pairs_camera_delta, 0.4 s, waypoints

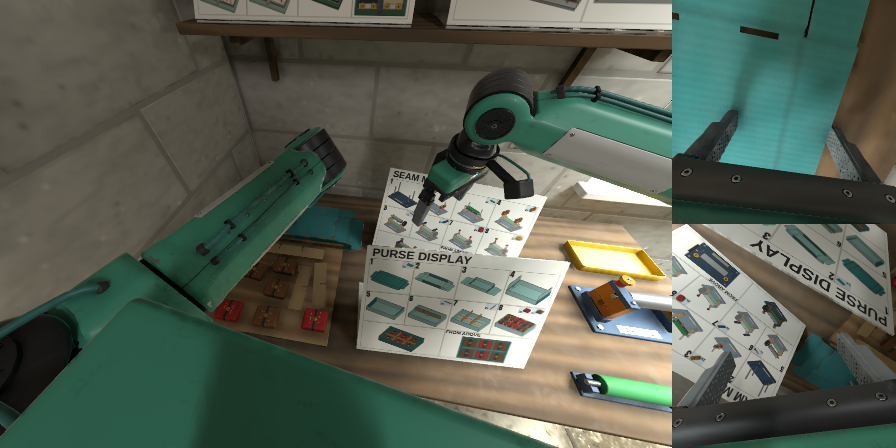R 215 -37 466, 2 55 84, -84 46 -28, 110. L -153 -55 920, 0 67 74, 16 -73 66, 96. Base. Head 17 49. Camera 1530, 0 -66 -75

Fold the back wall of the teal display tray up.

R: position x=+0 y=+0 z=+0 | L: position x=+0 y=+6 z=-2 rotation rx=+7.1 ry=+0.8 rz=-0.7 grip=-4 | base forward=+0 left=+0 turn_left=+0.0 | head pan=+0.1 tilt=+0.0
